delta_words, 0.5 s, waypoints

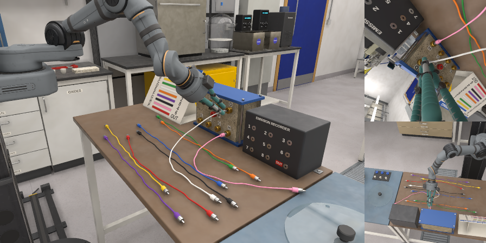R 140 322 925, 63 64 43, -53 77 -36, 16. Base. Camera 473, 0 37 93, 100 0 0

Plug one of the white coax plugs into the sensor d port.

R right 18 away 14 tipaway 0 close 16 B500501500
